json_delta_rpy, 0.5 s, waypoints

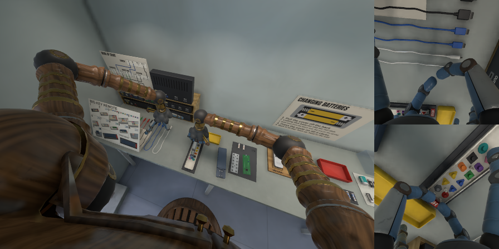R 575 116 35, 0 0 -100, 1 100 0, 15, tips 0 -17 163, 131 0 169, -1 18 163, -131 0 169. L 594 382 78, -1 0 -100, 64 77 -1, 7, tips 0 13 163, 146 0 158, 0 -13 163, -146 0 158. Base. Head 20 52. Camera 109 29 839, 58 21 -79, 34 -94 0

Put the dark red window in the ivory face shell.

{"right": {"position": {"x": 0.2, "y": 0.1, "z": -2.7}, "grip": 0.00, "thumb": {"thumb_x": 0.0, "thumb_y": 2.8, "thumb_z": -2.0}, "index": {"index_x": 0.1, "index_y": 0.0, "index_z": -0.1}, "middle": {"middle_x": -0.3, "middle_y": -4.0, "middle_z": -2.6}, "ring": {"ring_x": 0.7, "ring_y": 0.0, "ring_z": 0.5}}, "left": {"position": {"x": 0.0, "y": 0.1, "z": -0.1}, "grip": 0.04, "thumb": {"thumb_x": 0.0, "thumb_y": 0.1, "thumb_z": 0.0}, "index": {"index_x": -0.1, "index_y": 0.0, "index_z": 0.2}, "middle": {"middle_x": 0.0, "middle_y": -0.1, "middle_z": 0.0}, "ring": {"ring_x": 0.8, "ring_y": 0.0, "ring_z": 0.6}}, "head": {"pan": -0.1, "tilt": 0.0}}
